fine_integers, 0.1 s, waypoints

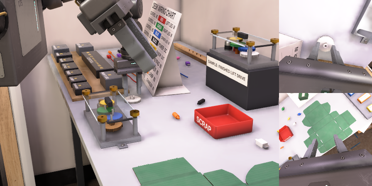R 469 -551 1125, 57 -5 -82, -9 -100 0, 50. L 427 95 835, 0 0 -100, -95 -32 0, 35. Base. Camera 459 -1101 1272, -1 94 -35, 100 -1 -3
46908,-55069,112510,29707,-1371,9316,5034,42684,9526,83536,25510,-18328,20,3501,0,0,0

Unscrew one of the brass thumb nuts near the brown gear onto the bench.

46828,-55074,112516,29704,-1371,9323,5034,42761,10110,86925,25488,-18438,-24,3501,-2,-1,-4
